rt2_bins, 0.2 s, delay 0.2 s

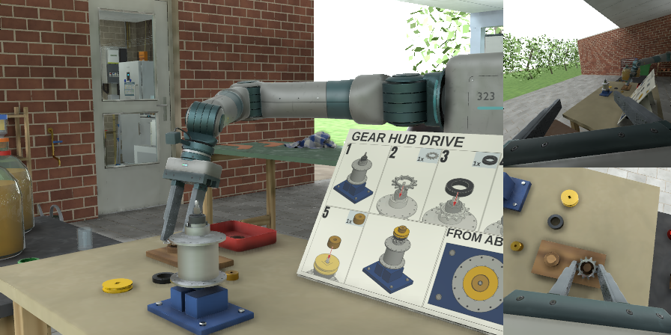R 482 -592 39, 34 -6 -94, -18 -98 0, 51. L 652 355 302, 35 -93 -10, -93 -35 4, 128. Base. Camera 1398 176 333, -84 -53 -12, -53 85 -1

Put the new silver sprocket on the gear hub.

0 128 128 132 128 128 128 174 128 128 128 128 128 128 0 128 128 128
